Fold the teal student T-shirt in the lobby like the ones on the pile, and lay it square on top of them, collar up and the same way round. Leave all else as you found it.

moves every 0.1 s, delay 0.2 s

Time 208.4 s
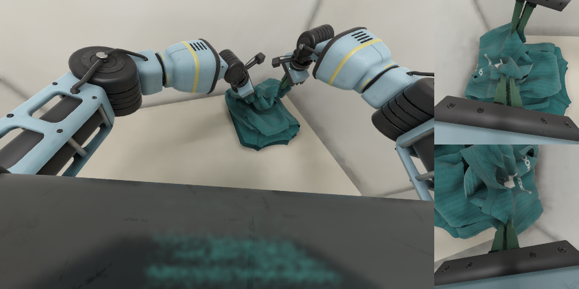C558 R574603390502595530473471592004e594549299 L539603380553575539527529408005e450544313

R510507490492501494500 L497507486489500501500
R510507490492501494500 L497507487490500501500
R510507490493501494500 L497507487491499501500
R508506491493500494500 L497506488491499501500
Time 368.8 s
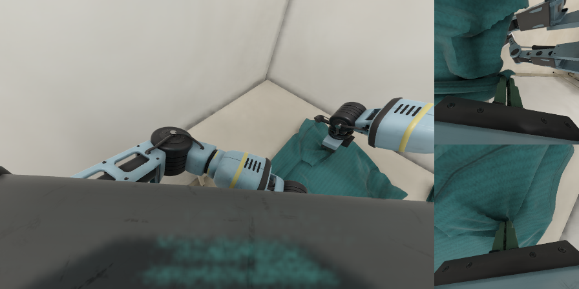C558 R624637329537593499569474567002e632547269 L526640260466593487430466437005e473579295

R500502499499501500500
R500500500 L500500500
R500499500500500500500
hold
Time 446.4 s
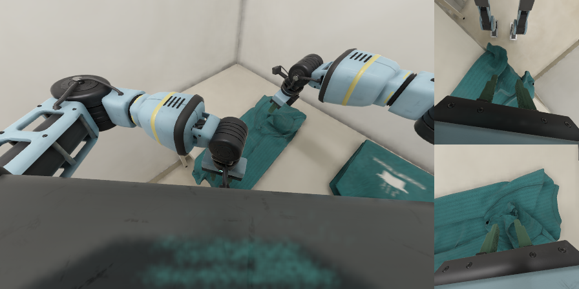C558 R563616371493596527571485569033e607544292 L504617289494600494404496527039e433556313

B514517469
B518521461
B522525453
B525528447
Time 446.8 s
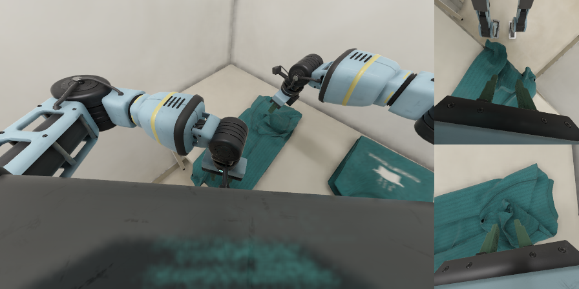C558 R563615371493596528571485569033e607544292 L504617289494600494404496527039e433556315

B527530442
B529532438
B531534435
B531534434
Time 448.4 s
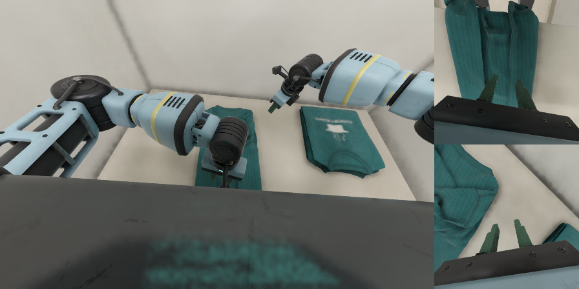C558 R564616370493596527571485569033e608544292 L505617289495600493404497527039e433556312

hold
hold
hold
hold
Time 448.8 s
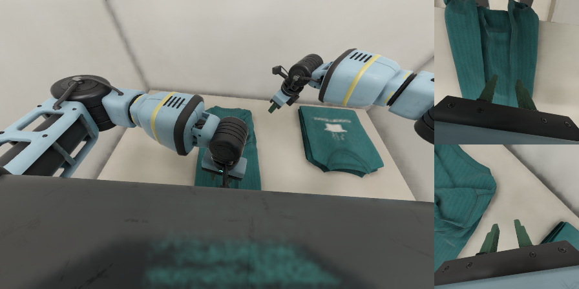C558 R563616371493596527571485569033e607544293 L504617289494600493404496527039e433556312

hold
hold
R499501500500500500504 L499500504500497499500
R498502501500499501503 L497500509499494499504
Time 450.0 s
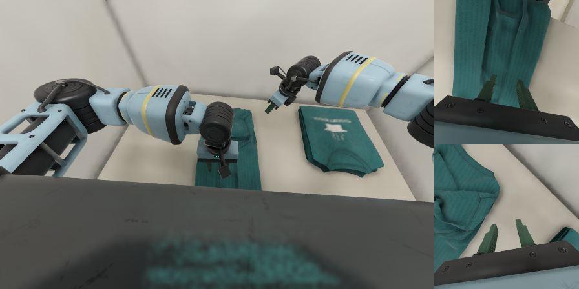C558 R560617372489595528569487571042e606546293 L502617301502599490400502499046e424557311

R496503503500498502500 L496500520499487498500
R495502503501498502505 L496499521499486498500
R495503503501498502500 L496500521499486497500
R494503503500498502500 L496500521499485497505
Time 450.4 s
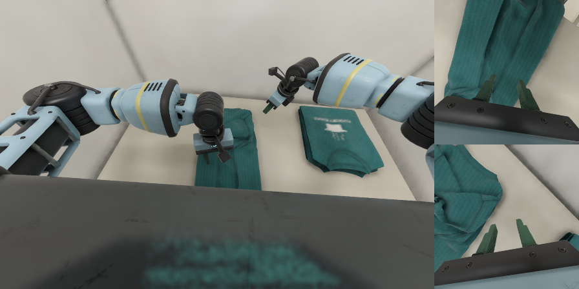C558 R558618373485595528567489573047e605548294 L500617309508599489402506479047e419558309

R494504503500498502500 L496500522498484497500
R494503503501498502505 L496500523498484497503
R495503503501498502500 L496500524499484497500e492499498
R495503503500498502503 L497500524499484497500e493498498
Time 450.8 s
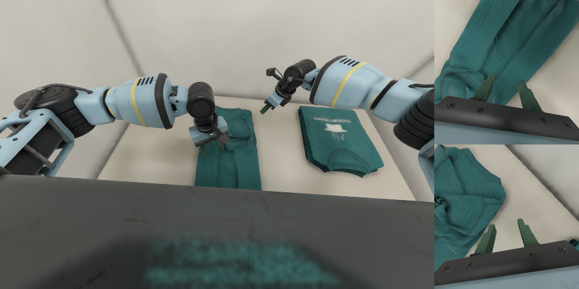C558 R556620375481594528565491575052e603550294 L498617319515598489410509456050e414559308

R494504503500498503500 L497500525499484496500
R494504504501498503503 L496500526498484496503
R494504504501498502500 L496501526498483497500
R494503504500498502500 L497500526499483497505
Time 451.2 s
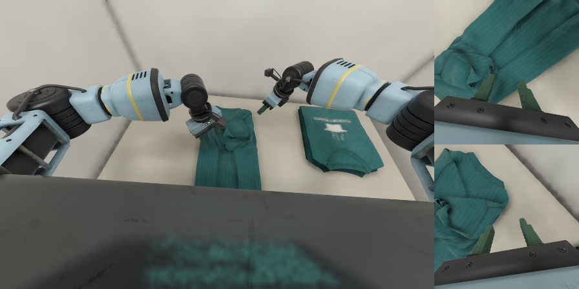C558 R553622376477593528563493577058e602552295 L496617330523597492425512435050e412559307

R494503503500497502500 L497500526499483497500
R494503503501497502505 L496500526498483496503
R493503503501498503500 L497500526498483496500
R494504503500498503503 L497501526498484496500
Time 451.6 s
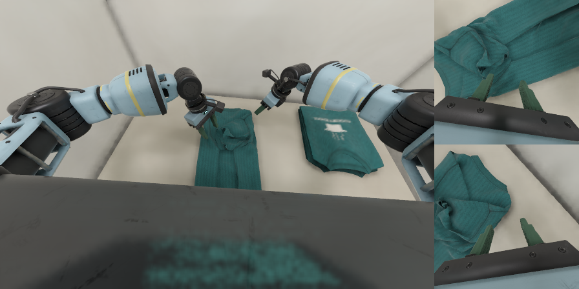C558 R551623378473592527560494580063e599554296 L495617342529595496445513418058e411561307

R494504503500498502500 L497502526498484496500
R494504504501498502500 L497503526497484496504e503501501
R494503504501498502500 L498505526497484496500e504501501
R495503503500498502505 L498505525498484496500
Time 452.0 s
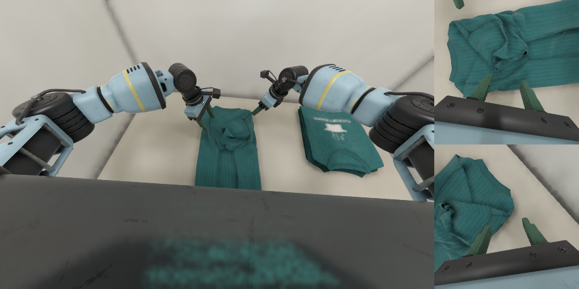C558 R548625379468591527558496581066e597556297 L494618353536593500468512406062e413562307

R494502503500498502500 L498506524498485496500
R495503503501498502500 L498507524498486496504
R495503503501498502500 L498508524498486497500
R495503503500498502505 L498507524498486497500
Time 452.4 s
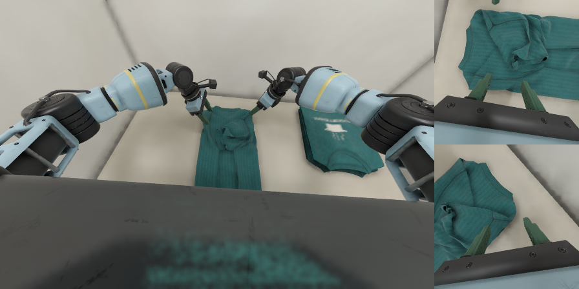C558 R545626381465590527555497583071e595558297 L493620364541591505491510401066e416564307

R495502502500498502500 L498506523499486497500
R496503502500498502500 L498507522499487497503
R495503502500498502500 L499507520498488497500
R496503502501499501503 L499507519498488497500
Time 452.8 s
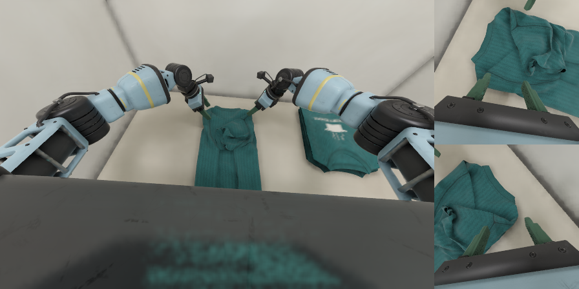C558 R543627382461588526553499585076e592560298 L492623375543589511512507401069e421566308

R497501503501499501500 L499506518499489497500
R497501502500498501500 L499506517499490498500
R496502502500498502500 L499506516499491498500
R496503502500499502503 L499505515499491498503
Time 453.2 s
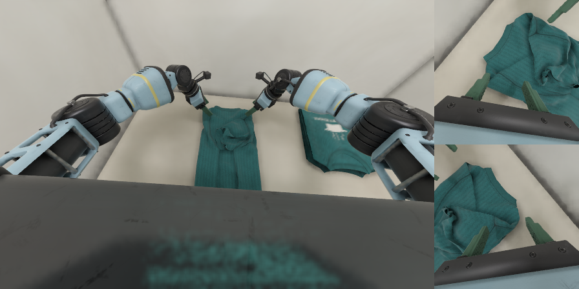C558 R542628383459588525551499586079e590561298 L491626383545588516529503404069e427567309

R497503502 L499505514499492498500
R498501502501499501500 L500504512499493498500
L499503507
R500500500500500500500 L500501502500498500500
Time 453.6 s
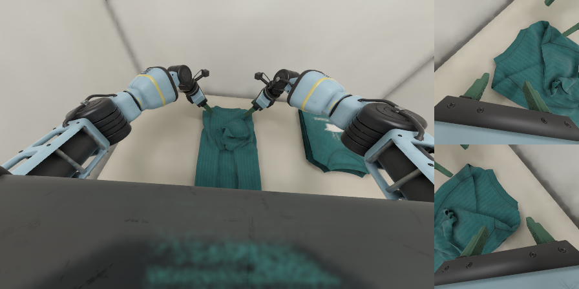C558 R540629383456587525549500587082e587563299 L491628389545587520540500409072e433568309

hold
hold
hold
hold
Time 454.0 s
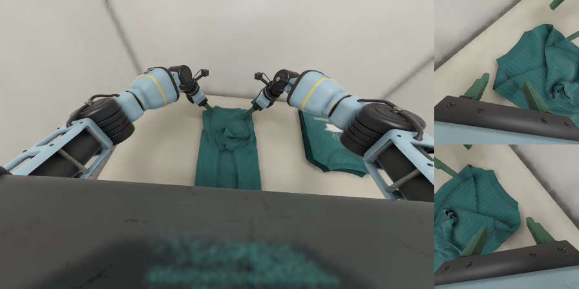C558 R540629384456587525549500587082e587563299 L491629389545587521542500409072e434568309

hold
R500500499
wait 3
R499504500 L500504499
R499509500 L500508499
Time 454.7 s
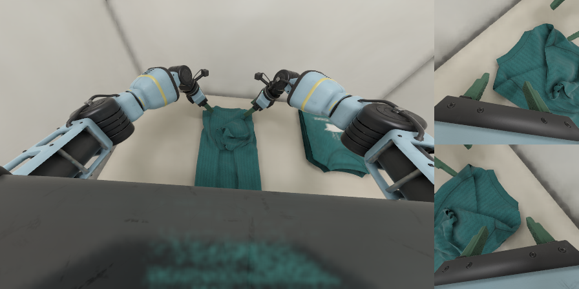C558 R540629383456587525549500587082e588563299 L491629389545587521542500409072e434568309

R499512500 L500511499
R500513500 L501512500
R500515500 L502514500
R500515500 L501514499
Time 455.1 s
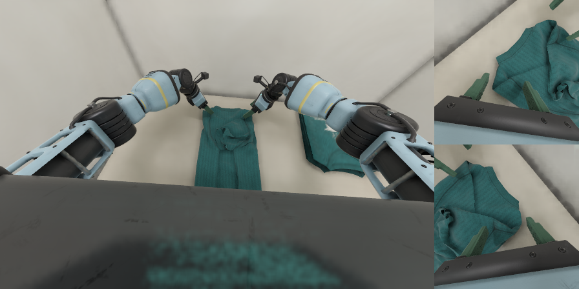C558 R540633383456587525549500587082e585565298 L491633389545587521542500409072e435570308

R499512500 L500512499
R499510500 L500509499
R499506500 L500505500
hold
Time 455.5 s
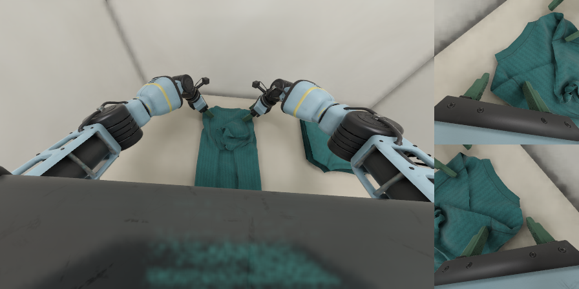C558 R540639383456587525549500587082e582568298 L491638388545587520542500409072e438572308

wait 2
R500501500 L500501500
R500504501 L501504500
R499506501 L502507501
R499506501 L502506501
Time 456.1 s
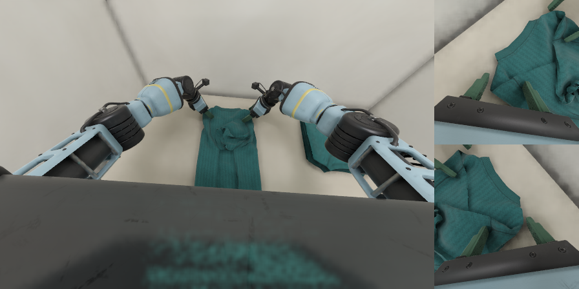C558 R540640383457587525549500587082e581569298 L491639389545587521542500409072e440572308

R499504500 L501503501
R499504500 L501504500
R499504501500500499491 L501503500500500500492
L500503500
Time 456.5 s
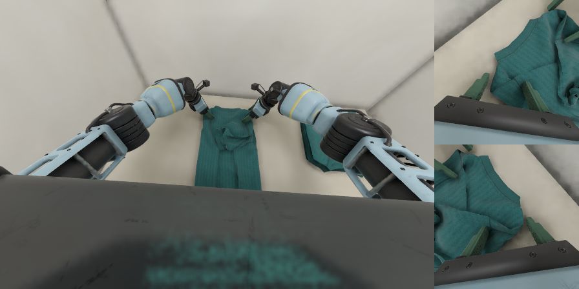C558 R539641384456586525549500587081e579570299 L492641389545587521542500409072e443572308

hold
R501504501
R501504501501500500490 L499504502501500501490
L499504502501500501490
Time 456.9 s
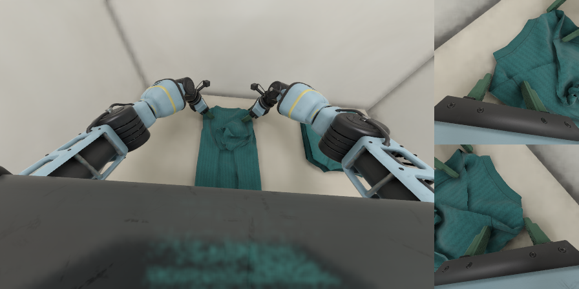C558 R539641384456587524549500587073e578570299 L492641389546587520542499409064e443572308

L499504501500500501500
hold
R501505501500500499490 L499504501500500501490
hold
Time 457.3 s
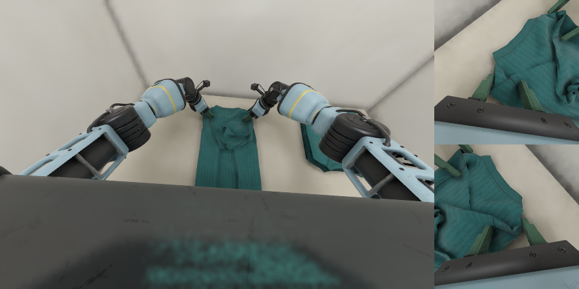C558 R539641384456586525549500587063e578570299 L492641389546587520542499409055e444572308

hold
R502504501 L499504502501500501503
R502504501501501499490 L499504502501500501493
R501505502501501499490 L499504501500500500490
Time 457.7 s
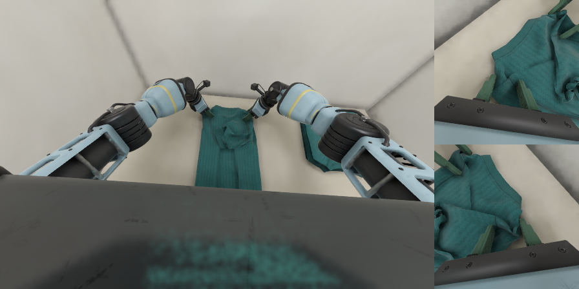C558 R539641384455586524549501587054e578570299 L492641389546587520542499409045e444572308

R501505501500500499500
hold
R501504501500500499490 L499504501501500501492
R502504501500500499490
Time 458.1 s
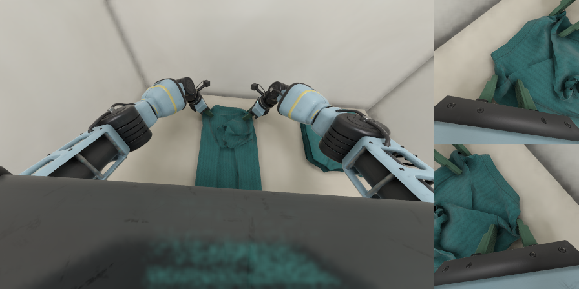C558 R539641384456586525549500587044e578570299 L492641389546586520541499409039e444572308

R502505501
L498505501
R501505501501500499490 L498505501500500501490
R501505501501500499490 L499505501500500501490
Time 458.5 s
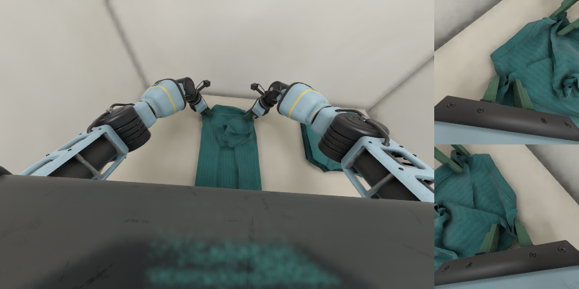C558 R539641384456586524549501587035e578570299 L493641389546586521541500409031e443572308

hold
L498505501
R502505501500500499490 L498505501500499501492
R502505501500501499490
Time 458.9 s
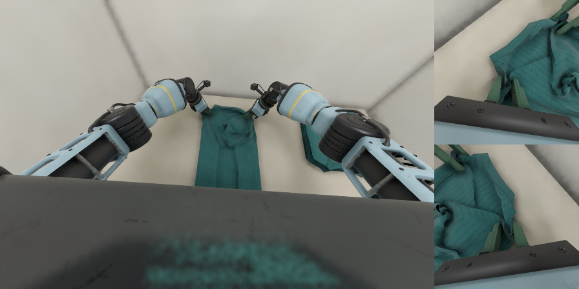C558 R538641384456586525549500587026e578570299 L493641389546586521541500409022e444572308

hold
hold
R502505500499500499492 L498505501500500501492
L498505501500500501492
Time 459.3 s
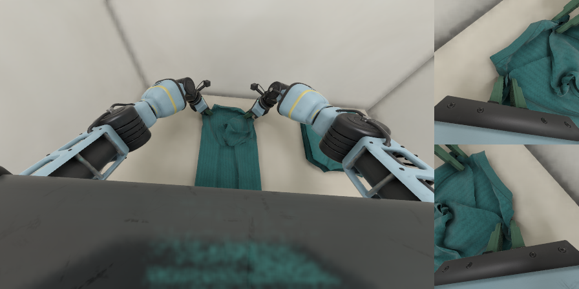C558 R538641384456586525549500587017e579570299 L493641389546586521542500409015e443572308

hold
R501506500
R502506500500500499495
R502505500500500499495
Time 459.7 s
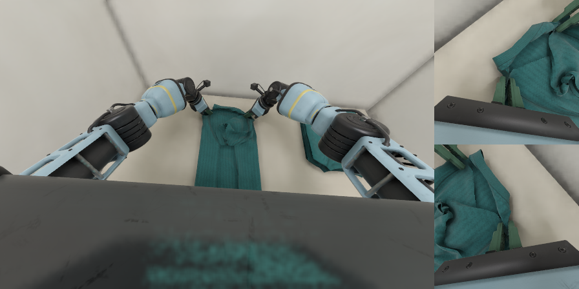C558 R538641384456586525549500587010e578570299 L493641389546586521542500409008e444572308

hold
R502506500
hold
hold
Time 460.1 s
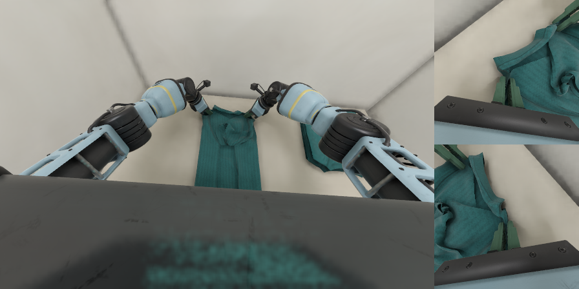C558 R538641384456586525549500587006e578570299 L493641389546586521542500409007e444572308

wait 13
L498506500
R502505500
hold
R502506500
L498505500
hold
hold
hold
L498506501
hold
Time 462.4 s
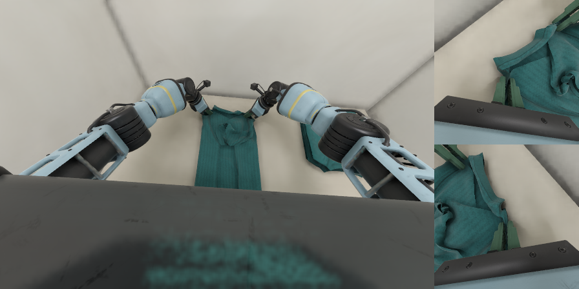C558 R538641384456586525549500587006e578570299 L493641389546586521542500409007e443572308

L498505500
hold
hold
hold
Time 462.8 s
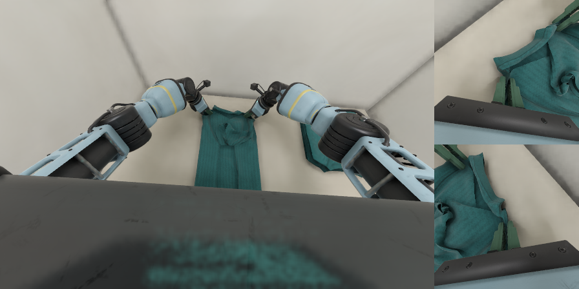C558 R538641384456586525549500587006e578570299 L493641389546586521542500409007e444572308

hold
L498506500
hold
hold
hold
hold
hold
L498505500
hold
hold
L498506500
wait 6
L498505500
hold
hold
L498506500
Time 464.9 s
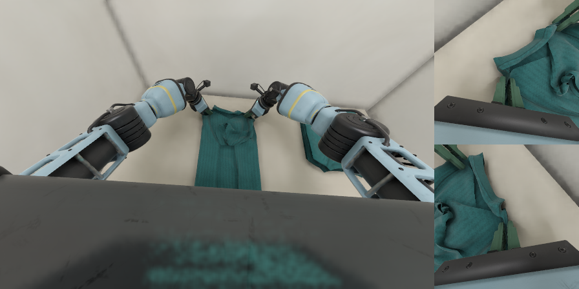C558 R538641384456586525549500587006e578570299 L493641389546586521542500409007e443572308

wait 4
R502503499501499498500 L498502500501501502500
R502499497503498497500 L498499498503502502500
R502496496505498497500 L498496496505503502500
R501493495506497497500 L498493495506504503500
R500490495506497497500 L498491494506504503500
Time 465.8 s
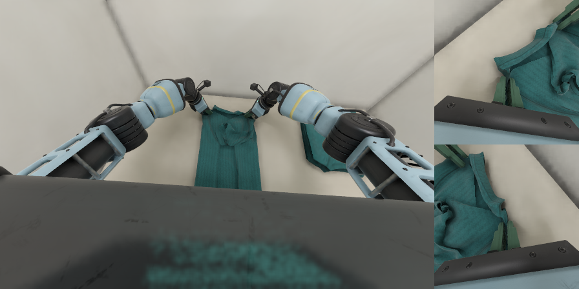C558 R539640383458587527547496588006e584569297 L492640388545586523540504408007e436573307

R500489494506497497490 L499490493506504502500
R500488492507496497500 L499489492507504502500
R500487491508496497500 L499488492508505503500
R500486491508496496500 L499486491508505503500
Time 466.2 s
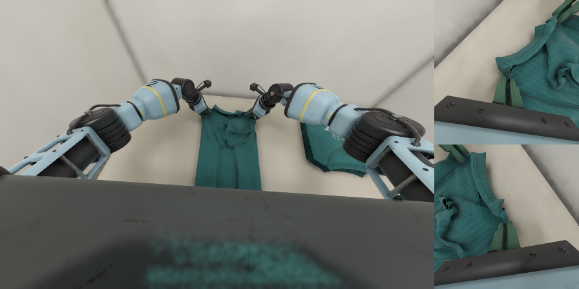C558 R539636381461585534543485589006e594565296 L492635386543586529534514407006e426573306

R499485491508496496500 L499486490508505503500
R499485489508496496500 L499485489509505503500
R500484488509496496500 L499483488509506503500e479491497
R500482487510496496500 L499481487510506503500
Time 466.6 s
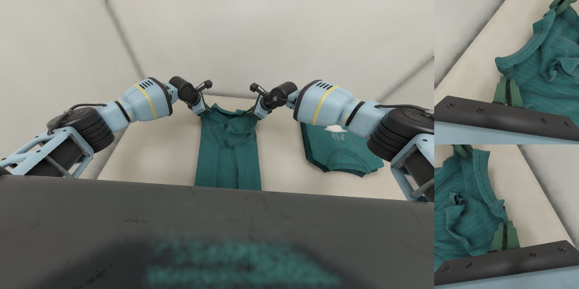C558 R539629377463583542536471589006e602559293 L491629382541583537526528408006e416571305

R500481486510496496500 L499480486510505502500
R500481485509495496500 L499480485510505502500
R500479485509495496500 L499478485511505503500
R499479484510496496500 L499478483511505503500
